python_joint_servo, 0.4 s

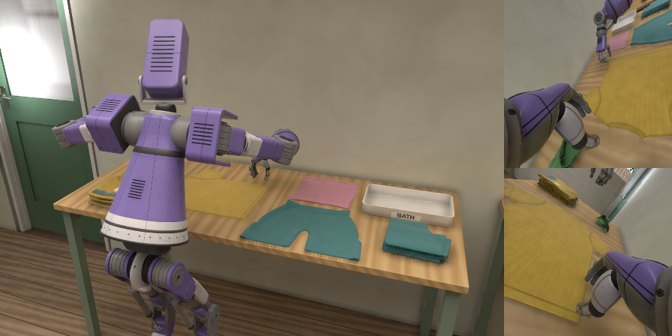R joints 87 32 -72 57 104 -65 -70, 581 -144 57, 0 0 -100, 13 99 -1, 45, tips 15 17 124, 21 77 125, 4 77 125, -12 78 122. L joints 45 73 -16 113 90 -67 -19, 445 296 202, 0 -1 -100, -70 71 0, 45, tips 15 -17 124, 21 -77 125, 4 -77 125, -12 -77 122. Torso joints 456. Base. Camera -1120 -777 879, 85 34 -39, 36 -93 -1
right.servo_j([1.518, 0.557, -1.258, 0.991, 1.823, -1.132, -1.225])
right.gripper.move(0.045)
right.move_thumb(0.015, 0.017, 0.124)
right.move_index(0.021, 0.077, 0.125)
right.move_middle(0.004, 0.077, 0.125)
right.move_ring(-0.012, 0.078, 0.122)
left.servo_j([0.793, 1.271, -0.287, 1.980, 1.565, -1.172, -0.326])
left.gripper.move(0.045)
left.move_thumb(0.015, -0.017, 0.124)
left.move_index(0.021, -0.077, 0.125)
left.move_middle(0.004, -0.077, 0.125)
left.move_ring(-0.012, -0.077, 0.122)
torso.move(0.456)
base.move(0.000, 0.000, 0.000)

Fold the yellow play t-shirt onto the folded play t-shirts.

right.servo_j([1.511, 0.542, -1.253, 0.957, 1.826, -1.137, -1.261])
right.move_index(0.021, 0.076, 0.125)
left.servo_j([0.995, 0.988, -0.486, 1.899, 1.255, -1.247, -0.143])
left.gripper.move(0.046)
left.move_ring(-0.012, -0.078, 0.122)
